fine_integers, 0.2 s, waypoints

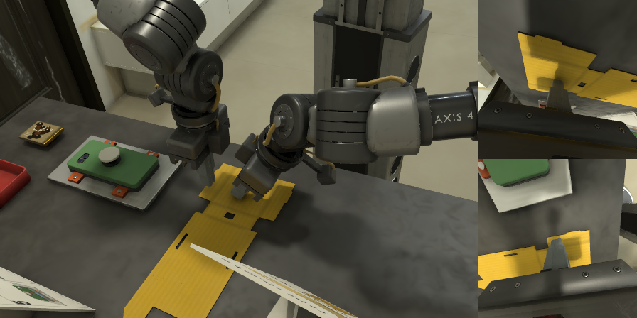R 374 -54 32, 1 -2 -100, -98 -19 0, 0. L 358 2 18, 11 -54 -83, 98 20 0, 0. Base. Camera 751 365 570, -55 -50 -67, -60 79 -10
37424,-5370,3162,24200,-19866,318,0,35844,246,1831,16767,20403,-5015,0,0,0,0

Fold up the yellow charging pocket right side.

37815,-5391,2899,24167,-19842,243,0,36338,373,1400,16781,20519,-4988,0,85,0,-36
